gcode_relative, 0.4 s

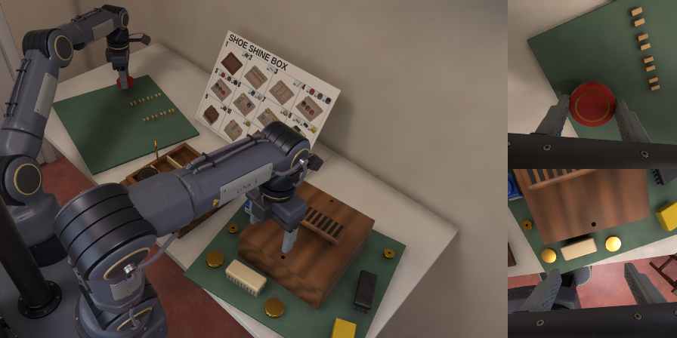R 333 -332 1124, 0 0 -100, -10 -100 0, 80. L 584 510 951, 0 0 -100, -65 -76 0, 56. Base. Camera -108 -627 1825, 55 44 -71, 66 -75 5

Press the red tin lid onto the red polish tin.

T1 G91 G1 X-0.2 Y-0.4 Z-0.1
T2 G91 G1 X-27.7 Y-66.6 Z44.8 A0.0 B0.0 C-0.4 S46.9
